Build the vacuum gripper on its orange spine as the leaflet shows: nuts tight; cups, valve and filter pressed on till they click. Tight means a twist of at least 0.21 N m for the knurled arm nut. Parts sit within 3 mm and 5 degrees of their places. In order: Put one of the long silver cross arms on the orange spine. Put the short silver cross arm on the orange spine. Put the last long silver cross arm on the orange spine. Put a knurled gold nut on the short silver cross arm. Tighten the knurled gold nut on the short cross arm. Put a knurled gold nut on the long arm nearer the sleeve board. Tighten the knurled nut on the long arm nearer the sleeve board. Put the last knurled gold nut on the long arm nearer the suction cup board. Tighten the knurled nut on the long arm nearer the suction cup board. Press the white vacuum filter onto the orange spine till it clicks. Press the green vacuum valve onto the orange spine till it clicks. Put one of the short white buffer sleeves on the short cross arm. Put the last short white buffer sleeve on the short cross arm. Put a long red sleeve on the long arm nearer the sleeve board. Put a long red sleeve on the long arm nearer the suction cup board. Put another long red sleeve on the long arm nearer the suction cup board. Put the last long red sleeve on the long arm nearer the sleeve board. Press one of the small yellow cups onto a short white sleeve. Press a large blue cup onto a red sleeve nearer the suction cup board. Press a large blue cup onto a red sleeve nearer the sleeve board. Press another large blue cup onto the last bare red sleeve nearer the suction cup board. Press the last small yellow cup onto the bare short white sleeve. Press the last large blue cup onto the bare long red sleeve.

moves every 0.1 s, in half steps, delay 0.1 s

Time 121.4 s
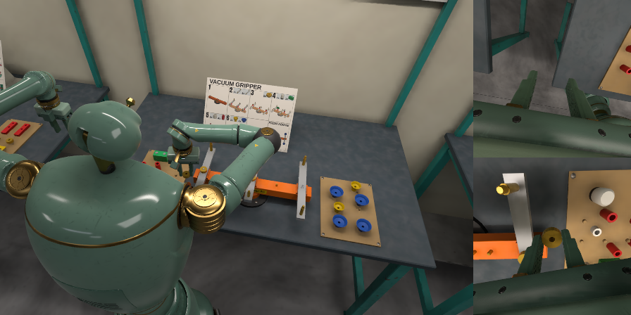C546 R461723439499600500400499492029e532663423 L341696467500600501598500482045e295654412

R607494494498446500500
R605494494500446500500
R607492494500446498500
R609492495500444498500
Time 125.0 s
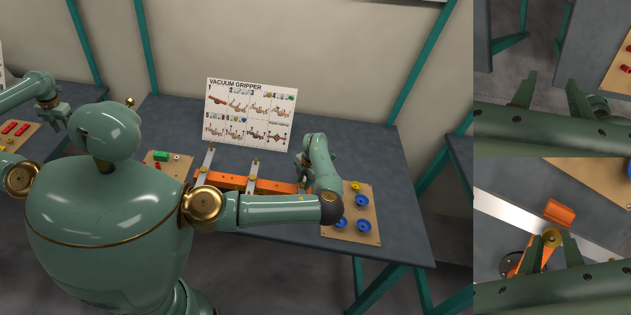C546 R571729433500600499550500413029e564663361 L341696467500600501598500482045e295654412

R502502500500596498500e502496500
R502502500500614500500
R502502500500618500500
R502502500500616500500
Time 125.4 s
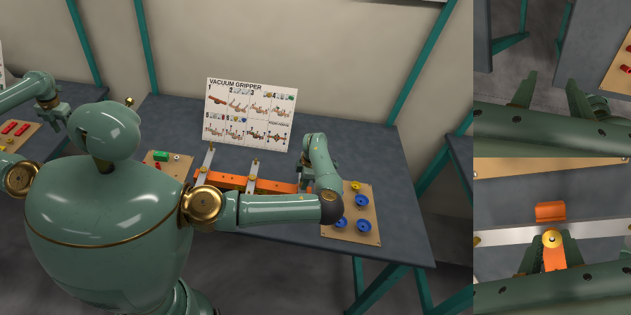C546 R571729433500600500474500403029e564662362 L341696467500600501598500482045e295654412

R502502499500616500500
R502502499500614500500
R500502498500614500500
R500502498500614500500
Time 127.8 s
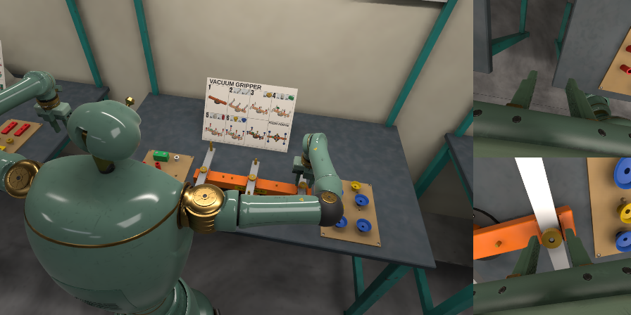C546 R572729433500600499600500497040e564664361 L341696467500600501598500482045e295654412

R500500498500382500500
R500500498500382500500
R498500500500380500500
R498498500500382500500
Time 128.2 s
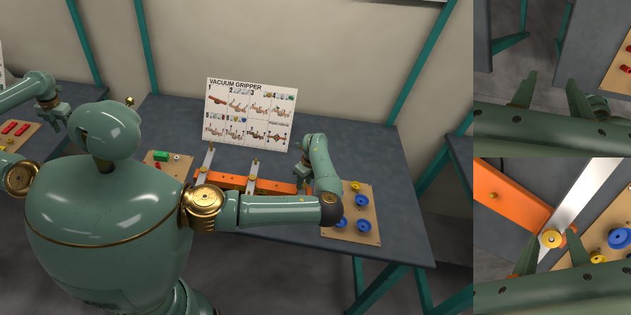C546 R572729433500600500573500568040e564664361 L341696467500600501598500482045e295654412

R500498500500382500500
R500498500500382500500
R500500500500380500500
R500500500500380500500
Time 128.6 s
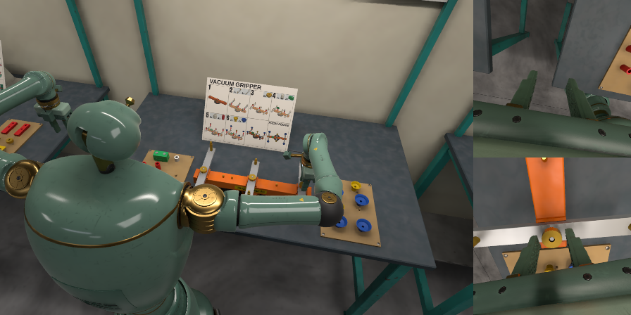C546 R572729433500600500493500600040e564664361 L341696467500600501598500482045e295654412

R500500498500380500500
R500500498500382500500e502494499
R500498500500384500500
R500498500500380500500
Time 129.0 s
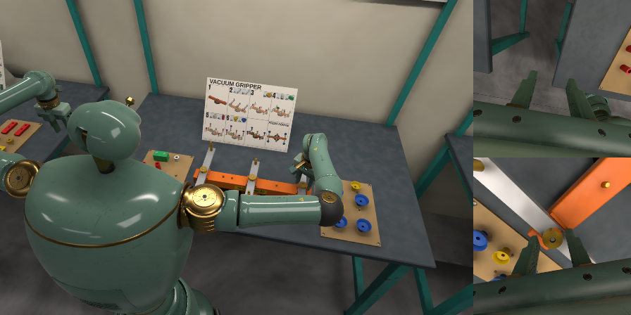C546 R572729433500600499418500557040e564664361 L341696467500600501598500482045e295654412

R499500498500382500500e502496499
R500500500500382500500
R500498500500382500500
R500500498500382500500
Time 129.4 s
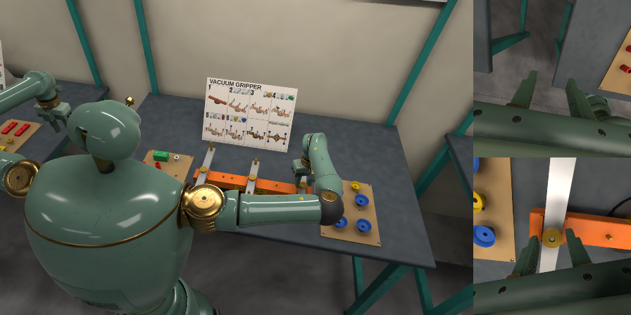C546 R572729433501600499404500472040e564663362 L341696467500600501598500482045e295654412

R500500498500382502500
R500498500500382502500e502496500
R500498500500382500500
R500498500500380500500
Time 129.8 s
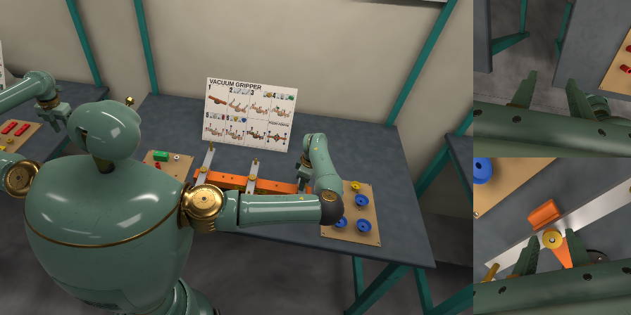C546 R572729433500600499462500408040e564663361 L341696467500600501598500482045e295654412

R500500500500384500500
R500500500500384500500
R500500498500398500481
R499498498500480500500
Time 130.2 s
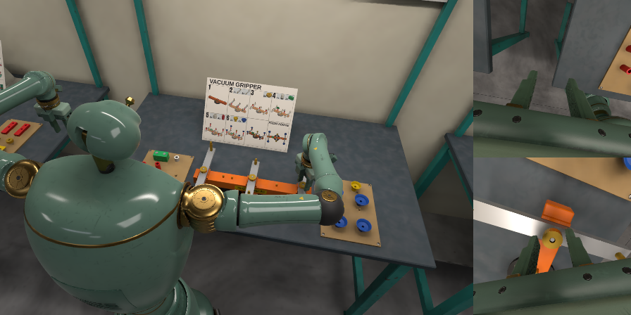C546 R572729433500600500546500411040e564663361 L341696467500600501598500482045e295654412

R498498500500568500500
R500500500500610500500
R500500500500618500500
R500500500500618500500
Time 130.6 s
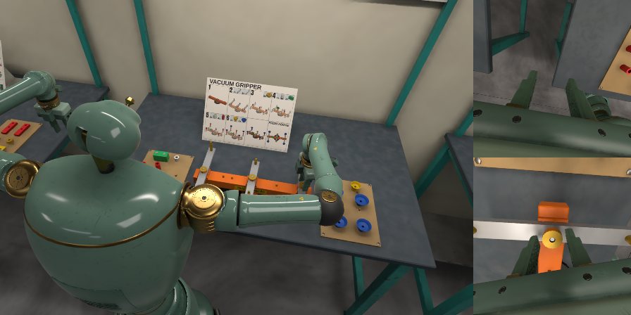C546 R572729433500600499500499400035e564663361 L341696467500600501598500482045e295654412

R500498500500620500500
R500498500500618500500e502496499
R500498500500618500500
R500498500500618498500
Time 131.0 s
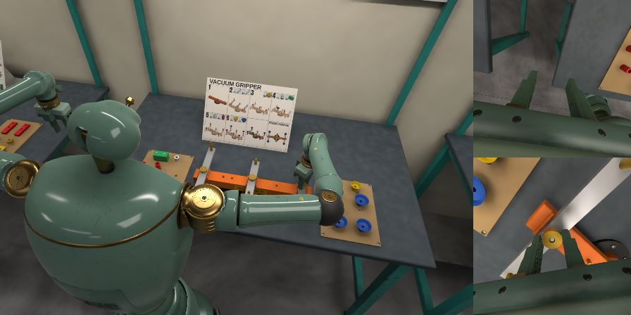C546 R572729433500600499422499437029e564663361 L341696467500600501598500482045e295654412

R500498500500618498500
R500498500500620500500e502496499
R500498500500618498500
R500498500500616498500
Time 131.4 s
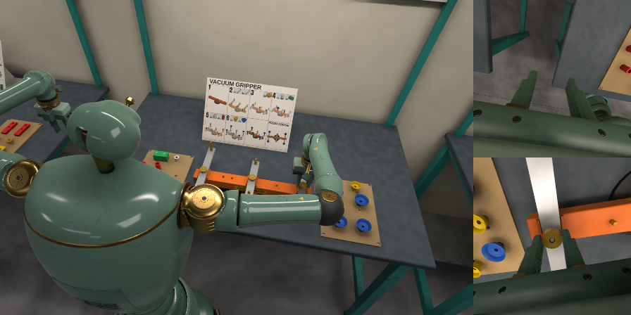C546 R572729433500600499402500522029e564663361 L341696467500600501598500482045e295654412

R500498500500618500500
R500500500500620500500
R500498500500618498500
R502498500500620498500
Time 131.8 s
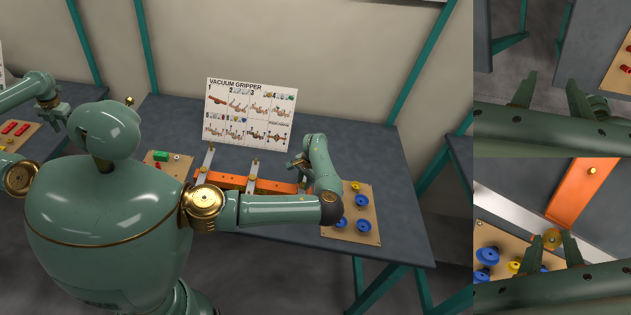C546 R571729433500600500455500589029e564663361 L341696467500600501598500482045e295654412

R502498500500620500500
R502498500500620500500
R500498500500618500500
R500498500500618500500
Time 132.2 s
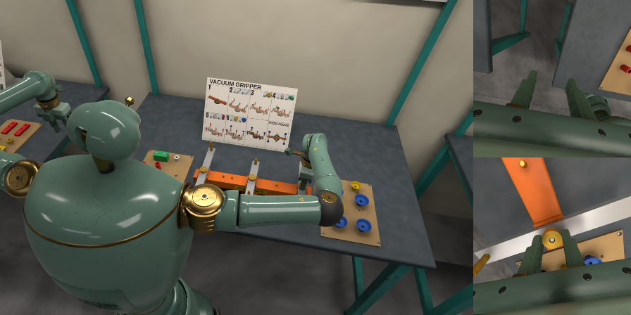C546 R571729433500600500542500591029e564664361 L341696467500600501598500482045e295654412

R500498500500616500500
R500498498500618500500
R500498498500620500500
R500498498500620500500
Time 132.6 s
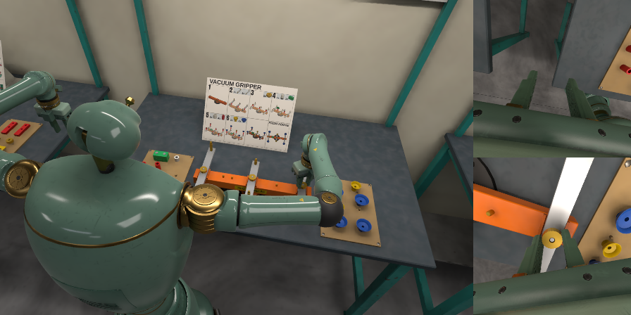C546 R571729433500600500597500525029e564664361 L341696467500600501598500482045e295654412

R500498500500612500500
R500498500500568500500e502496500
R500498500500524500500
hold
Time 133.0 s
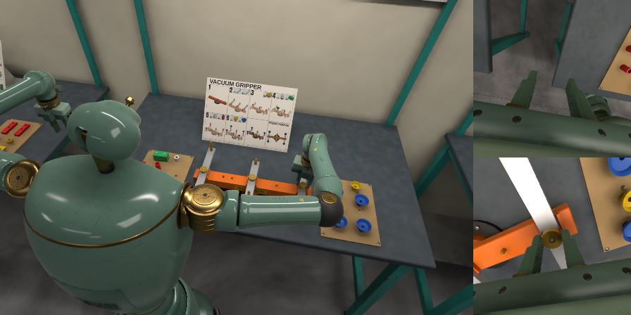C546 R571729433500600500593500462029e564664361 L341696467500600501598500482045e295654412

hold
R500498498500450500515
R500498498500400500511
R500500498500382500500
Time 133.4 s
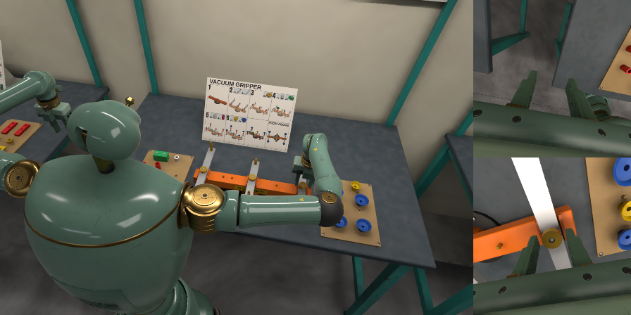C546 R572729433500600500599500486044e564664361 L341696467500600501598500482045e295654412

R500500500500382500500
R500500500500380500500
R500500500500380500500
R500500500500382500500
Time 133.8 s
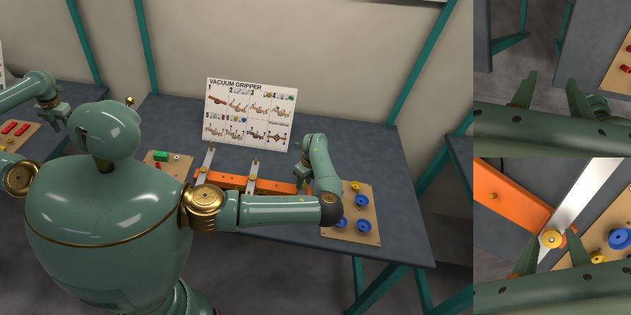C546 R572729433500600500573500568040e564664361 L341696467500600501598500482045e295654412

R498498500500382500500
R499498498500380500500
R500500498500382500500
R500500500500382500500
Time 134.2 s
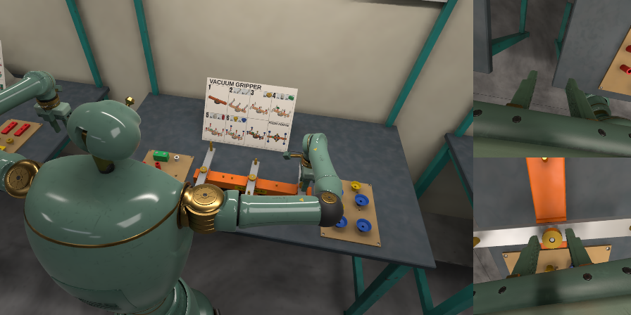C546 R571729433500600499492501600040e564664361 L341696467500600501598500482045e295654412

R500498500500382500500
R500498500502382500500e502494499
R500500500502384500500
R500498500500382500500
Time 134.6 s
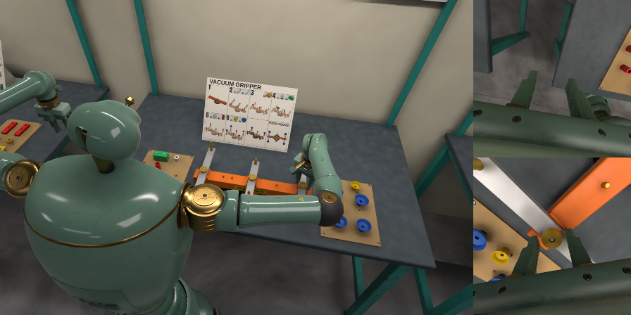C546 R572729433500600500418500557040e564664361 L341696467500600501598500482045e295654412

R500500498500382500500
R500500498500382500500
R499500498500382500500
R498498500500380500500
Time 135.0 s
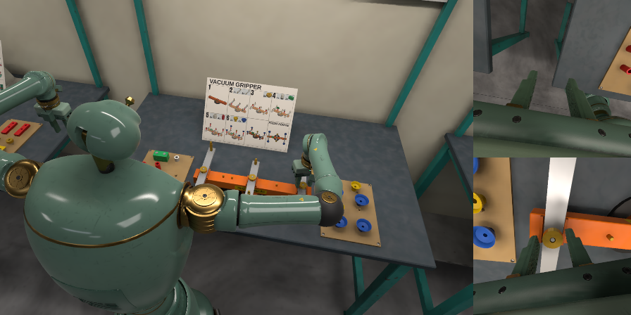C546 R572729433500600500404500472040e564664361 L341696467500600501598500482045e295653412

R500498500500382500500
R500500500500382500500
R500500500500384500500
R500498498500384500500e502494500
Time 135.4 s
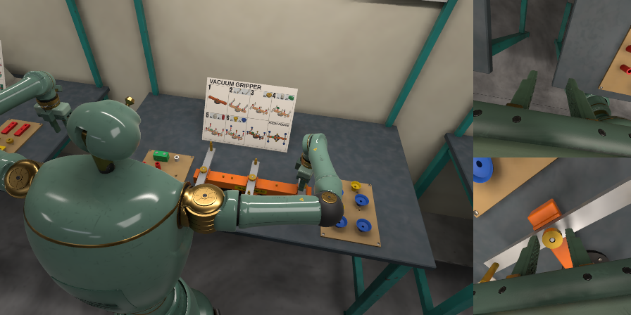C546 R572729433500600500462500408040e564664361 L341696467500600501598500482045e295653412

R500498498500382500500
R500498500500382500500
R500500500498396500481
R500500500500480500500
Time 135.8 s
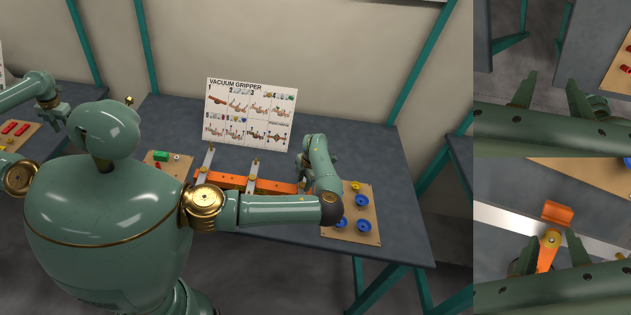C546 R572729433500600500546500411040e564663361 L341696467500600501598500482045e295653412

R500500500500568500500
R500500500500610500500
R500500500500618500500
R500500500500620500500
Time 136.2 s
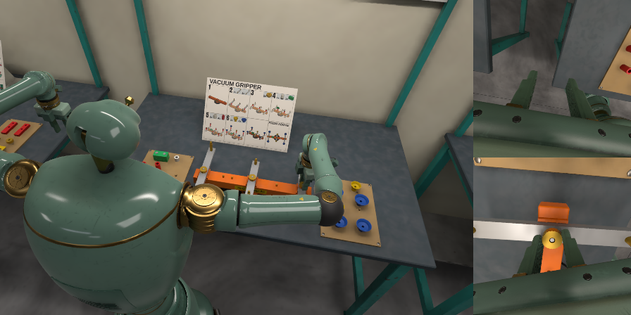C546 R572729433500600500500500400029e564664361 L341696467500600501598500482045e295653412

R500500500500618500500
R500500500500618500500
R500500500500618500500
R500500500500620500500e502496499
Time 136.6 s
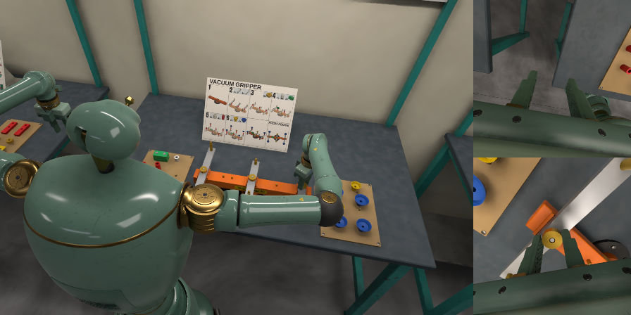C546 R572729433500600499423499437029e564664361 L341696467500600501598500482045e295653412

R500500500500620500500
R500500500500618500500
R500500500500620498500
R500500500500618498500
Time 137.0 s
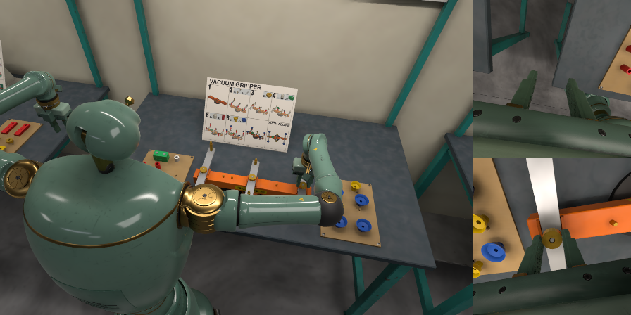C546 R571729432500600499402500521029e564664361 L341696467500600501598500482045e295653412

R502500500500618500500
R502500500500618500500
R502500500500618498500
R502500500500620498500
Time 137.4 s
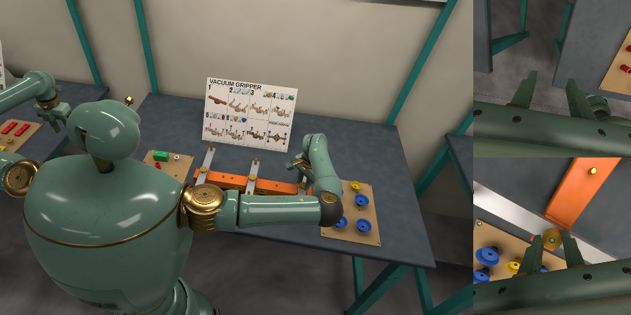C546 R571729433500600500455500589029e564664361 L341696467500600501598500482045e295653412

R502500500500620500500
R502500500500618500500e502496500
R502500500500618500500
R502500499500618500500
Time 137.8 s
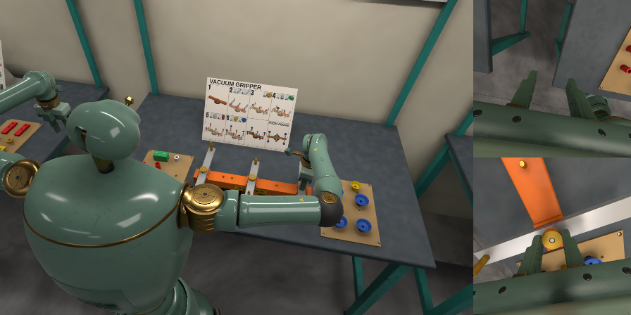C546 R571730433500600500541500591029e564664361 L341696467500600501598500482045e295653412

R502500499500620500500
R502500499498618500500
R502500499498616500500
R500500498500618500500
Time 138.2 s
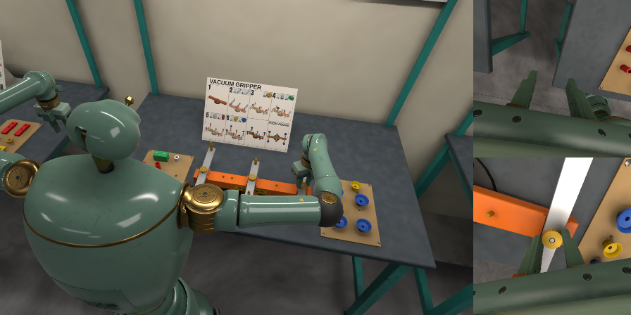C546 R571730433500600500597500525029e564665361 L341696467500600501598500482045e295653412

R500500498500604500515
R500500498500520500511
R500500500500430500500
R500498500500388500500
